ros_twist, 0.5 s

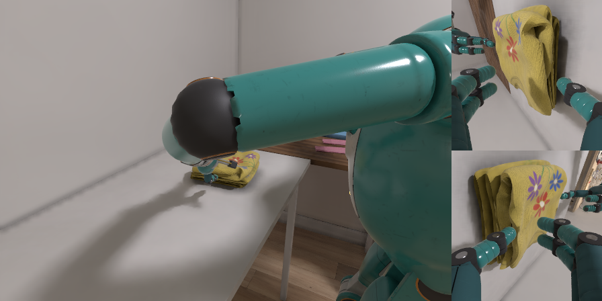R 509 -186 883, 7 82 -56, -21 56 80, 25, tips 0 -22 146, 12 20 147, -12 20 147. L 496 38 887, 17 -84 -52, 10 54 -84, 73, tips 0 46 146, 12 -44 147, -12 -44 147. Base. Camera 118 694 1229, 44 -82 -37, -88 -48 -1

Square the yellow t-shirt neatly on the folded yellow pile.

right_twist: {linear: {x: -0.040, y: -0.017, z: 0.007}, angular: {x: 0.03, y: -0.04, z: 0.01}}
right_gripper: {position: 0.046}
right_thumb: {thumb_x: 0.000, thumb_y: -0.021, thumb_z: 0.000}
right_index: {index_x: 0.000, index_y: 0.021, index_z: 0.000}
right_middle: {middle_x: 0.000, middle_y: 0.020, middle_z: 0.000}
left_twist: {linear: {x: -0.052, y: -0.020, z: 0.002}, angular: {x: 0.03, y: 0.00, z: 0.00}}
left_gripper: {position: 0.073}
left_thumb: {thumb_x: 0.000, thumb_y: -0.002, thumb_z: 0.000}
left_index: {index_x: 0.000, index_y: 0.003, index_z: 0.000}
left_middle: {middle_x: 0.000, middle_y: 0.002, middle_z: 0.000}
cmd_vel: {linear: {x: 0.000, y: 0.000}, angular: {z: 0.000}}
